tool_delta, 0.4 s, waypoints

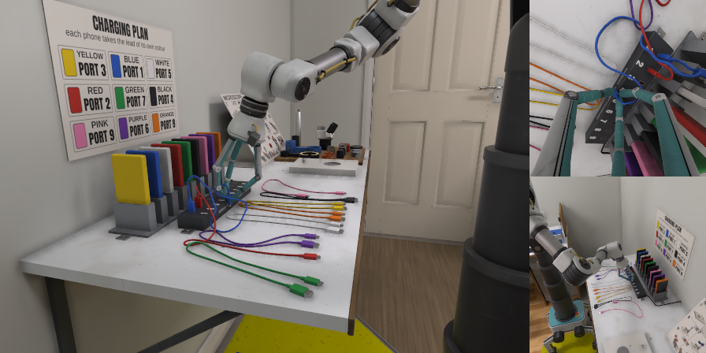R -93 246 784, -32 94 10, -90 -33 29, 9, tips 0 -13 200, 6 6 199, -8 9 200. Base. Camera 286, 0 25 97, 100 2 0

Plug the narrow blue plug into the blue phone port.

R500505505502500500513t500513497i522498504m482495502 B500500500
